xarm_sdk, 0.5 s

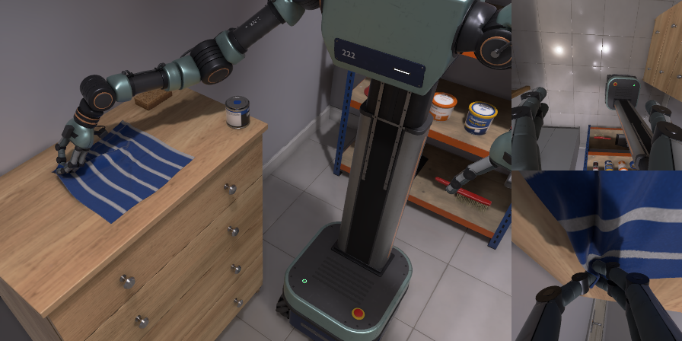R 666 -594 37, 54 -25 -81, 12 97 -21, 0, tips 0 -8 146, 12 3 147, -12 4 147. L 412 361 287, 0 0 -100, 0 -100 0, 126, tips 0 75 145, 12 -74 147, -12 -74 147. Camera 1059 356 854, -58 -45 -68, -60 80 -1
right.set_servo_cartesian([665.9, -594.4, 37.0, -165.1, 33.4, -178.9])
right.set_gripper_position(0)
right.move_thumb(0.0, -8.0, 145.5)
right.move_index(11.5, 2.6, 147.0)
right.move_middle(-11.5, 4.0, 147.1)
left.set_servo_cartesian([411.5, 361.0, 286.9, -180.0, 0.1, 0.0])
left.set_gripper_position(850)
left.move_thumb(0.0, 75.2, 145.4)
left.move_index(11.5, -74.1, 146.5)
left.move_middle(-11.5, -74.1, 146.5)

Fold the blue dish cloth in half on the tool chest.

right.set_servo_cartesian([668.5, -603.0, 35.1, -166.9, 37.6, -180.1])
right.move_thumb(0.0, 12.5, 134.4)
right.move_index(11.5, -13.7, 138.6)
right.move_middle(-11.5, -12.8, 138.8)
left.set_servo_cartesian([411.4, 361.1, 287.0, -180.0, 0.1, 0.0])
